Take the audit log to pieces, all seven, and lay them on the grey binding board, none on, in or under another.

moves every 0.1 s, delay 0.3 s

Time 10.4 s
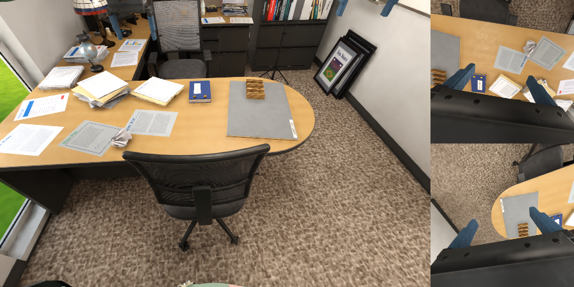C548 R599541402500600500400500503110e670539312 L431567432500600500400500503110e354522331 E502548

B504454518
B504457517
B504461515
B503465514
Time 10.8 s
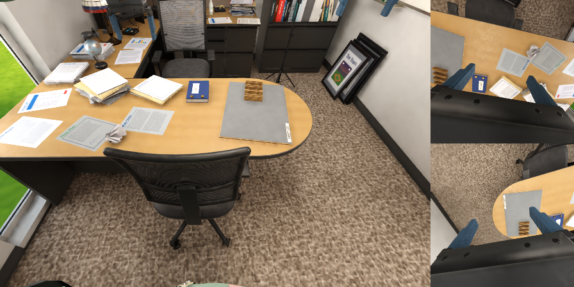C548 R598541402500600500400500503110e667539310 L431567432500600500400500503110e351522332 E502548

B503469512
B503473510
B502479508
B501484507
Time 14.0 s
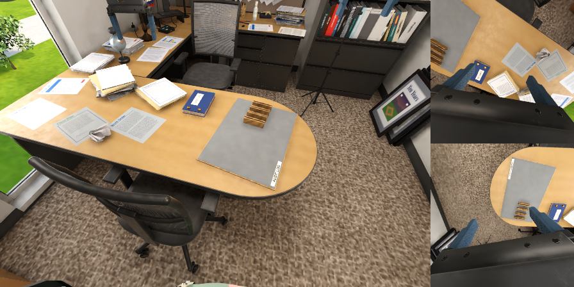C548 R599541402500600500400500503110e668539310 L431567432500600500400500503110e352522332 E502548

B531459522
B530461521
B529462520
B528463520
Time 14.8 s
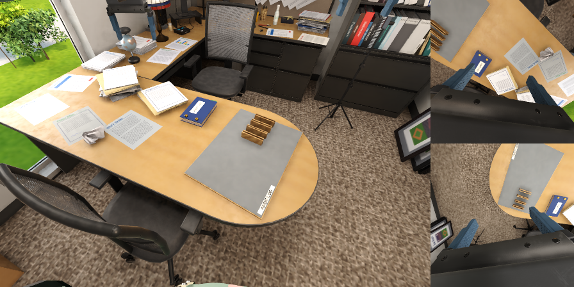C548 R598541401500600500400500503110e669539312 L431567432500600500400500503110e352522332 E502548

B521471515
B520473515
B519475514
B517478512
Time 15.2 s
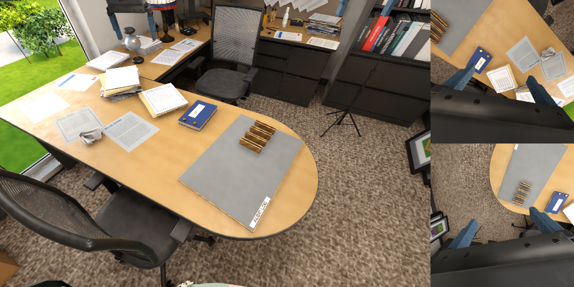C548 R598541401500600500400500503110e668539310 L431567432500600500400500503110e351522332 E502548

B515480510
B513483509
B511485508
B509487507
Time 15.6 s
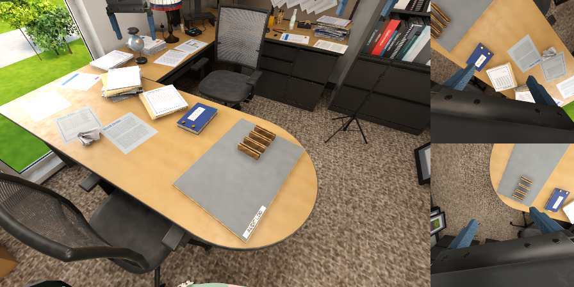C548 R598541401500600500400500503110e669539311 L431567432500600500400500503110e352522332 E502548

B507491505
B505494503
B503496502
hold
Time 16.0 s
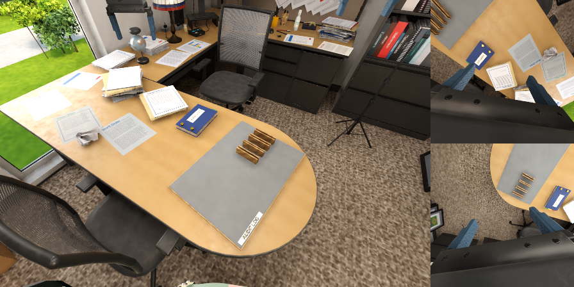C548 R598541401500600500400500503110e668539310 L431567432500600500400500503110e351522332 E502548

hold
hold
B501500500
B506500502
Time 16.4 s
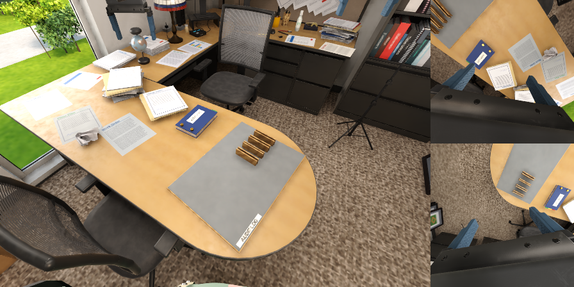C548 R598541401500600500400500503110e668539310 L431567432500600500400500503110e351522332 E502548

B512499503
B517499504
B520499505
B520499505
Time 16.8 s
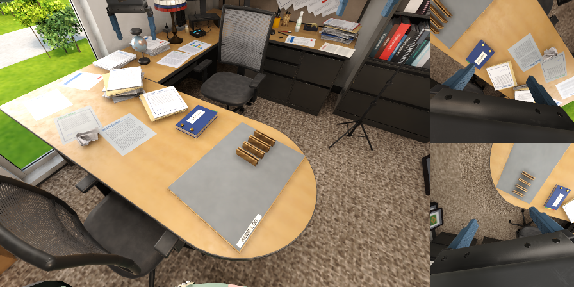C548 R599540402500600500400500503110e668539311 L431566432500600500400500503110e352522333 E502548

B517499504
B512500503
hold
hold
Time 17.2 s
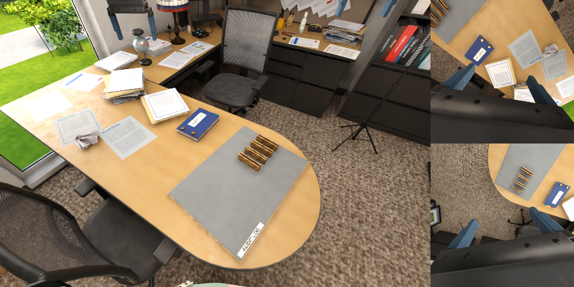C548 R598541402500600499400500503110e668539310 L431568432500600499400500503110e352522332 E502548

hold
hold
hold
hold
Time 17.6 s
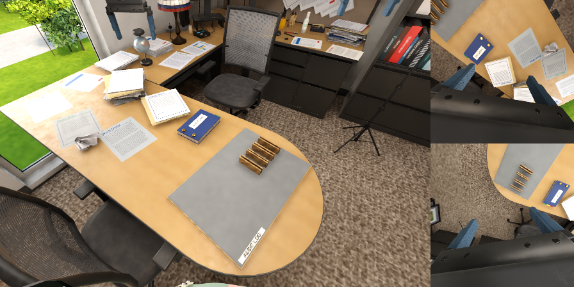C548 R598540400500600500400500503110e669539309 L431567431500600500400500503110e351522331 E502548

hold
hold
hold
hold
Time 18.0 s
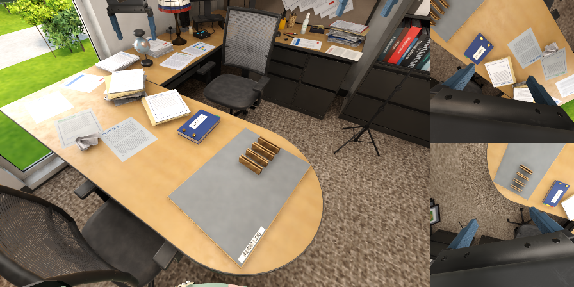C548 R598541402500600500400500503110e668539310 L431567432500600500400500503110e352522332 E502548

R492505500500500500460e495497506 L498504500
R484513503500501500460e493492508 L496510504500501500500
R475520505500503500460e491485509 L494516507500503500500
R468526506500507500460e489480510 L492519508500506500500
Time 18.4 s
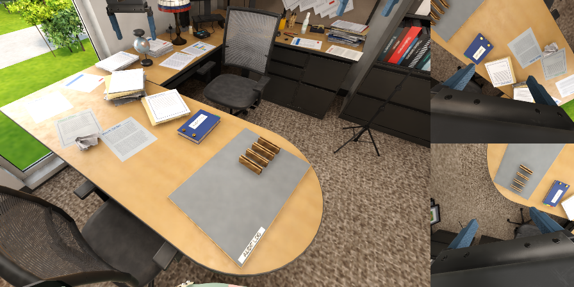C548 R598541401500600500400500503110e668538310 L431567432500600500400500503110e351522333 E502548

R462532507500516500464e485490517 L490525509500511500500
R456536507501526500500e480502525 L489529510500517500500
R454538508501536500500e477509529 L488532512500522500500
R454539508500544501500e475509530 L488533513500525500500
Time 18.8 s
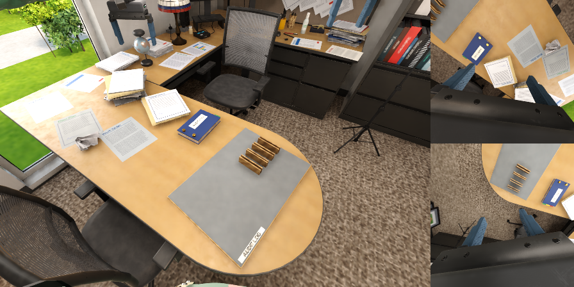C548 R587551404500600499401500512058e665532312 L428575435500600500400500510110e351526334 E502548

R455539508500548501500e474505529 L489532513501526500500
R457538508500549500500e473504528 L490531512501526500500
R457536507501549500500 L490530511500526500500
R456538507501549501500 L489531512500526500500
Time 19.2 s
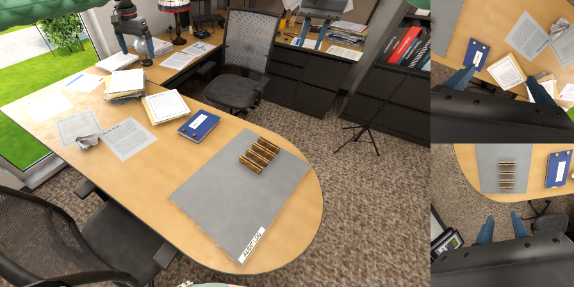C548 R568569408500600499423500563036e657534322 L424589441500600499409500542110e352533335 E502548

R456538508501549501500 L489532513501526500500
R456540509500550501500 L489532513501526500500e514517513
R456538509500551500500 L490532513500526500500
R456540508500551500500e461516529 L490532512500527500500
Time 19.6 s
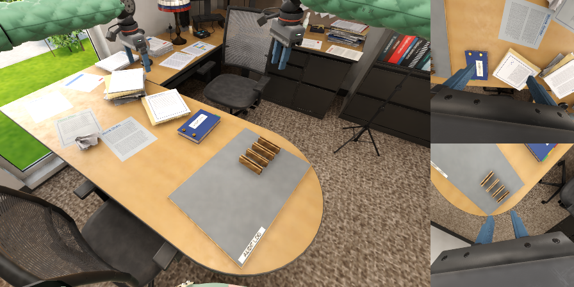C548 R551583411500600500476500597036e649536330 L420601446500600499429500570110e354539337 E502548

R456539508501551500500e459516528 L490533512501527500500
R456538508501550501500 L489531513501526500500
R456539508501551501500 L490532513501526500500
R457539508501551500500 L491531512501527500500
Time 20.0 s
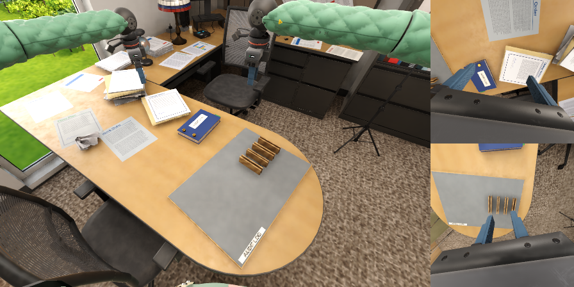C548 R532601416500600499549500587036e635542341 L415616452500600499462501593110e356546339 E502548

R457539508501550500500 L491532512501527500500e522521515
R456539508501551500500 L491533511500527501500
R456538509501550501500 L493532510501526501500
R456541508500551501500 L494534507501525500500
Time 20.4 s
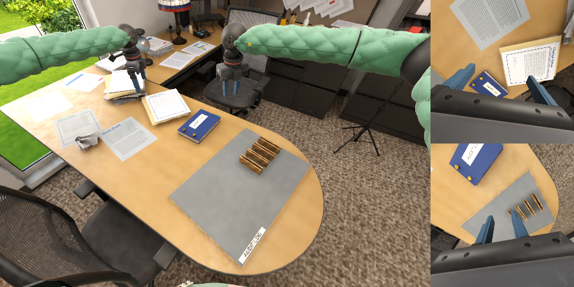C548 R513618420500600500595500531036e620549351 L411631458500600500501500600110e360553342 E502548

R457539508500550501500 L495531506501520500500
R459538508501549500500 L497528504500515500500
R462540507501548500500e447529509 L499525501500510500500e523519512
R468542506500544500500 L501520499501506500500
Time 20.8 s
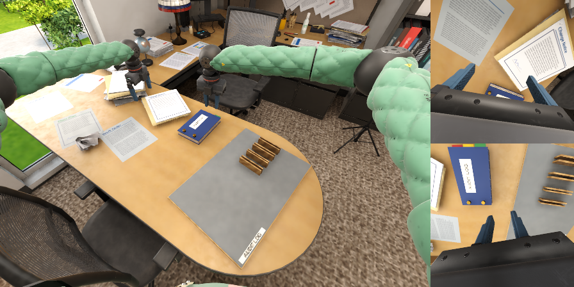C548 R491639424500600500586500449036e596563359 L407649463500600500543500590110e366564345 E502548

R477542505501536500500 L501513499501503501500
R485543502501528500500 L501508498
R491543501501520501500 L501503498
R497538500501512501500
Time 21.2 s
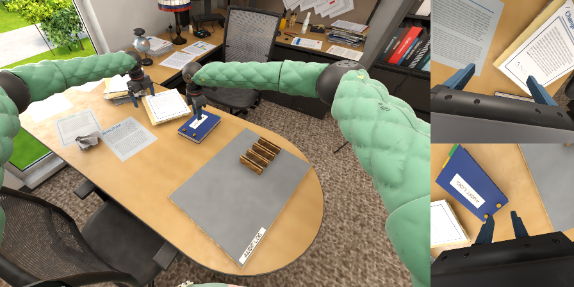C548 R477654427500600500541499409036e583570361 L406658464501600500554500584110e369567346 E502548

R500529499500506500500 L501497499
R501519499
R501508499
hold
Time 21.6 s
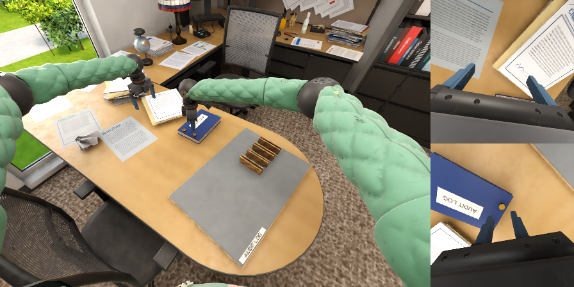C548 R472673428500600500511500401036e574581360 L406661464500600500555500584110e369568346 E502548

hold
hold
hold
hold
R501497498 L502496498
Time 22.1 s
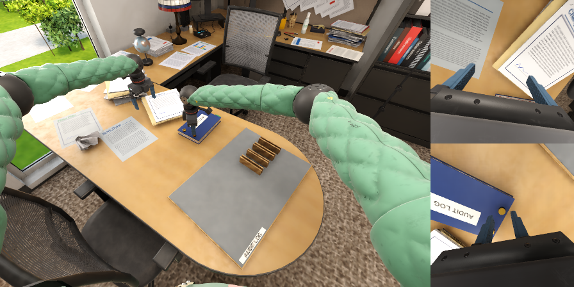C548 R472679428500600500509500400036e573584359 L406661464500600500555500584110e369568346 E502548

hold
hold
hold
R502503500
R502509500
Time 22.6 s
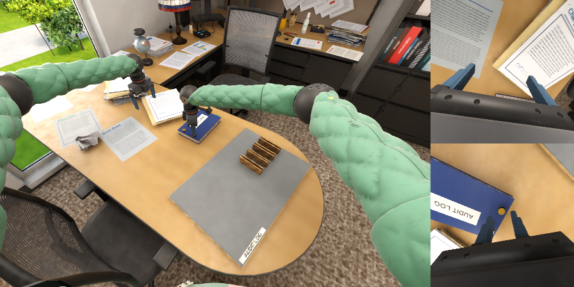C548 R472678428500600500509500400036e573584359 L406661464500600500555500584110e369568346 E502548

R501513500
R500514499
R501512499
R502508499
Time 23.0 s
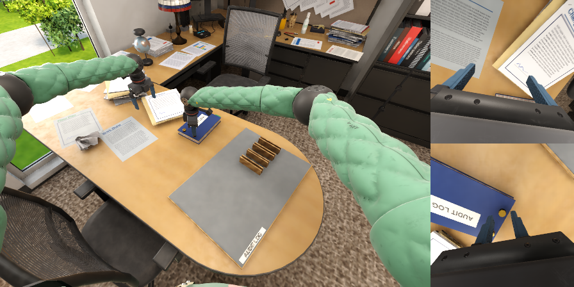C548 R473681429500600500509500400036e573585359 L406661464500600500555500584110e369568346 E502548

R501503499
hold
hold
R501499499500501500476
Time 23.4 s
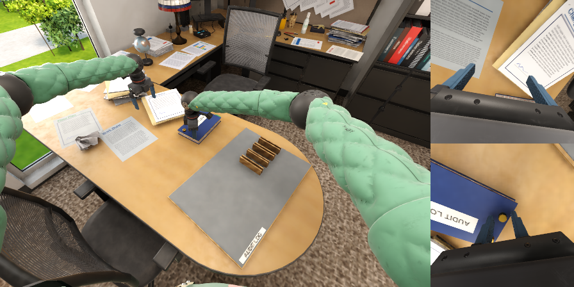C548 R473687429500600500509500400036e571589358 L406661464500600500555500584110e369568346 E502548

hold
hold
hold
hold
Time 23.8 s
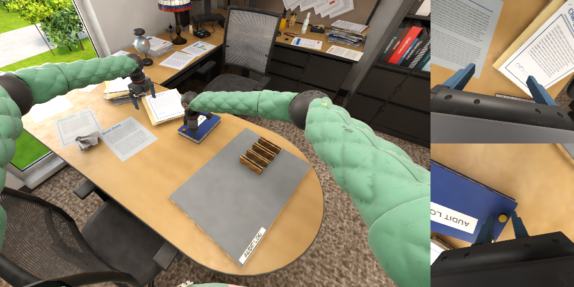C548 R473687429500600500508500400030e571589358 L406661464500600500555500584110e369568346 E502548

hold
R501498499501500500493
hold
R501498499500500500504
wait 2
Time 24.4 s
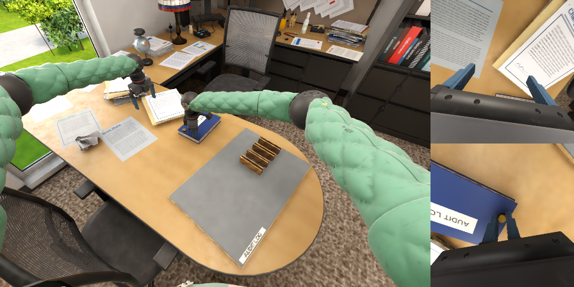C548 R473687429500600500508500400017e571589358 L406661464500600500555500584110e369568346 E502548

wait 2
R501498499500477500500
R501497499500454500500
R501497499500445500500
R501497499500443500500
R501497498500444500500
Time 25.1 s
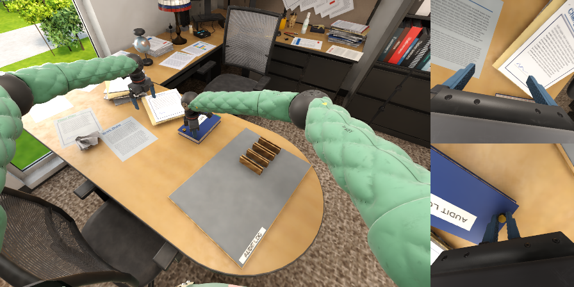C548 R473687429500600500540500408017e571588358 L406661464500600500555500584110e369568346 E502548

R501497498500444500500
R501497499500444500500
R501498499500445500500
R501497499500444500500
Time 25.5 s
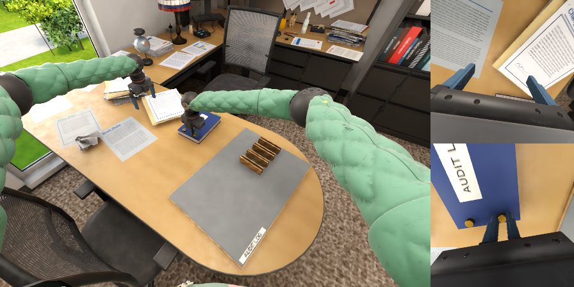C548 R473687429500600500591500459017e571587359 L406661464500600500555500584110e369568346 E502548

R501497499500444500500
R501497499500443500500e487501501
R501498499500444500500
R501498499500445500500
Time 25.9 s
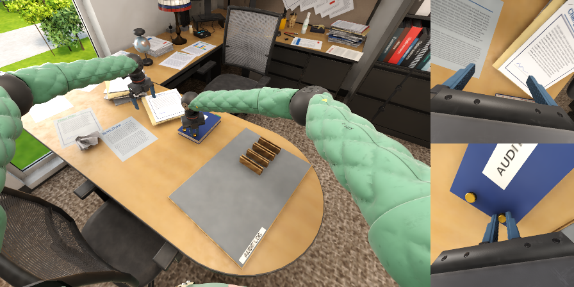C548 R473687429500600500592500539017e570586359 L406661464500600500555500584110e369568346 E502548

R501497499500444500500
R501497499500443500500
R501498499500445500500
R501498499500445500500
